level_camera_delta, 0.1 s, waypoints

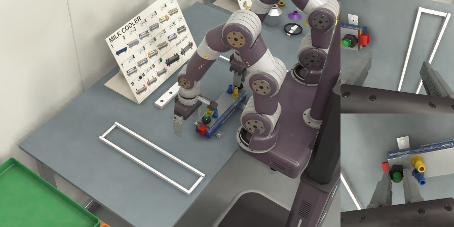R 274 1342 1425, 0 100 0, -60 0 -80, 25. L 61 1279 1141, 0 100 0, -61 0 -79, 94. Base. Camera 1445, 0 73 68, 100 0 0

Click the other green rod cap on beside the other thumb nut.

R500491500500501500500 L500500499500500500500 B500500500
